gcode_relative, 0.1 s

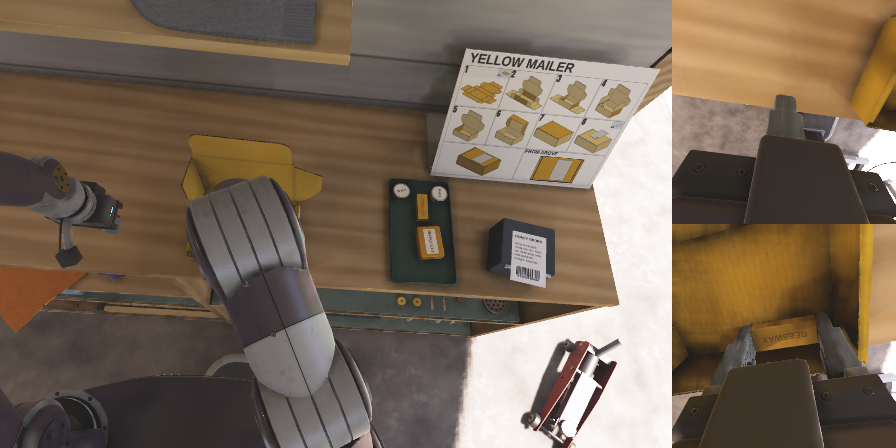R 408 -29 46, 17 -1 -98, -3 -100 1, 65. L 410 248 120, 10 0 -99, -2 -100 0, 0. Base. Camera 160 -134 844, 37 -6 -93, 5 -100 8

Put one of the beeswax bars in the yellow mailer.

T1 G91 G1 X0.3 Y0.4 Z-8.1 A0.2 B0.0 C0.0 S60.6
T2 G91 G1 X0.0 Y0.0 Z0.0 A0.0 B0.0 C0.0 S0.3
